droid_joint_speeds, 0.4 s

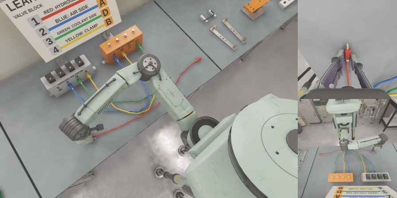R joints 5 104 -83 106 105 -92 31, 538 361 18, 0 0 -100, 94 -34 0, 17. Torso joints 581. Base. Camera 313 264 902, 22 -26 -94, -63 -78 7

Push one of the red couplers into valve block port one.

[0.00, 0.06, 0.01, -0.03, 0.06, 0.00, -0.02, 1.00, 0.000, 0.000, 0.000, 0.000]
